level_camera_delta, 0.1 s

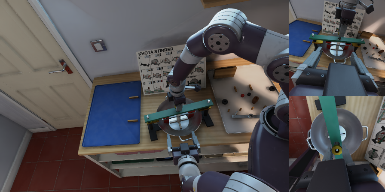R 41 743 459, 0 100 0, -19 0 98, 32. L 34 709 279, -5 40 92, 100 0 5, 94. Base. Camera 937, -14 80 58, 98 18 0

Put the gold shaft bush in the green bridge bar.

R500505500500500500468 L500500500 B500500500
